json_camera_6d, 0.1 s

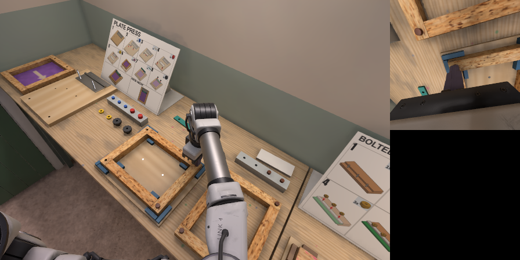R 7 110 686, -7 66 75, -62 56 -55, 0. Base. Camera 644, 8 -66 -74
{"arm": {"position": [0.007, 0.110, 0.686], "rotation": [0.786, 0.497, -0.368, -0.615, 0.563, -0.552], "gripper": 0.000}, "base": [0.000, 0.000, 0.000]}

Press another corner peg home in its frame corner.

{"arm": {"position": [0.006, 0.117, 0.693], "rotation": [0.786, 0.498, -0.367, -0.614, 0.553, -0.564], "gripper": 0.000}, "base": [0.000, 0.000, 0.000]}
